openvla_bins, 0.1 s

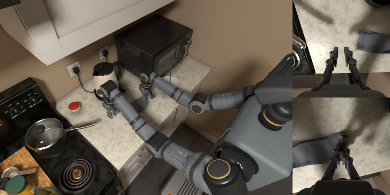R -5 14 1131, -4 63 78, 91 -30 29, 3. L -188 94 944, -10 58 81, 65 -58 50, 19. Camera 1816, 4 -63 -78

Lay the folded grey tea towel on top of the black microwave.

128 128 128 128 128 128 2 128 128 128 128 128 128 45
